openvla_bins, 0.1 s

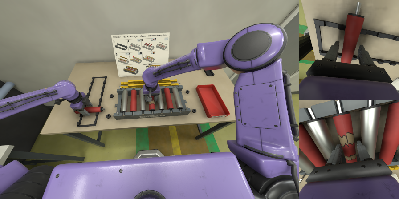R 9 -3 655, 0 54 84, -100 6 -4, 47. L -397 64 645, 0 54 84, -8 -84 54, 59. Base. Head -4 57. Camera 612, 0 -54 -84

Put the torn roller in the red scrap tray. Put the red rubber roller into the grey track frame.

128 128 128 128 128 128 128 128 128 128 128 128 128 161 128 128 128 128 128
